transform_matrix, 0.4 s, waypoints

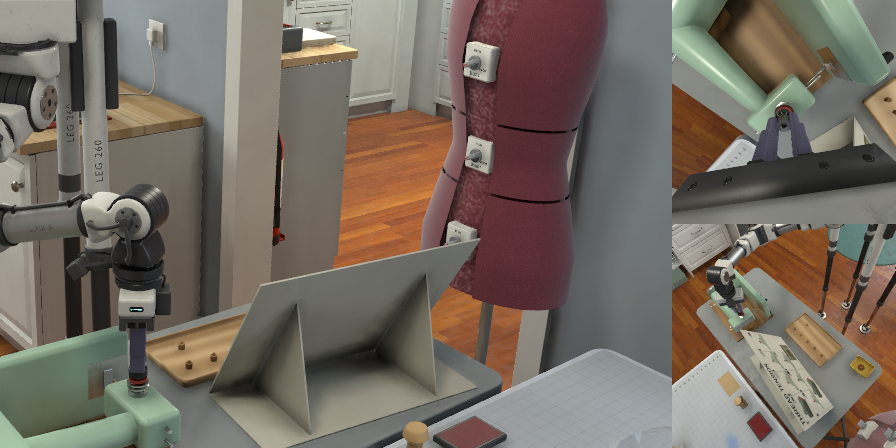R 779 70 165, 0 -1 -100, -96 29 -1, 17. Base. Camera 2052 -250 901, -84 41 -37, 41 91 7
matrix: -0.287 -0.958 0.004 0.779 -0.958 0.287 -0.010 0.070 0.009 -0.007 -1.000 0.165; gripper: 0.017
base: 0.000 0.000 0.000

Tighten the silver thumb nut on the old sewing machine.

matrix: -0.764 -0.645 -0.003 0.780 -0.645 0.764 -0.011 0.070 0.009 -0.007 -1.000 0.165; gripper: 0.014
